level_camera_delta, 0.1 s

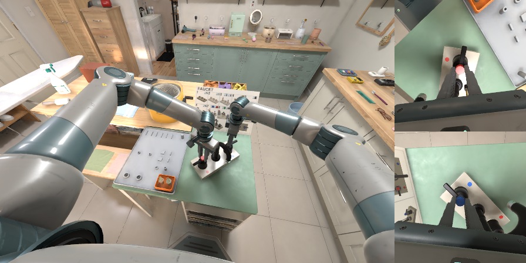R 190 655 503, 0 100 0, -36 -1 -93, 24. L 32 655 402, 0 100 0, -79 0 62, 24. Base. Head 10 48. Camera 777, 0 75 67, 100 0 0

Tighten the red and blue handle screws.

R501503501501501500511 L501503499500501500515 B500500500
